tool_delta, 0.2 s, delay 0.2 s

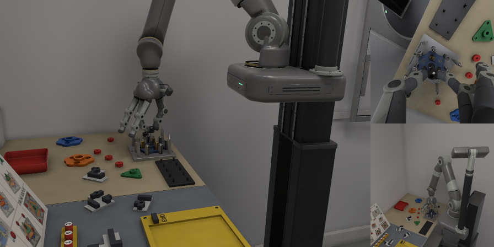R -118 363 1222, 0 100 0, -70 0 -71, 19, tips 0 -22 175, 30 108 170, 0 20 178, -30 107 170. Base. Camera 467, 0 28 96, 100 -2 0

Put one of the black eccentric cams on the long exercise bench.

R472521460500501505486t500512496i500491504m500482493r500491505 B500500500
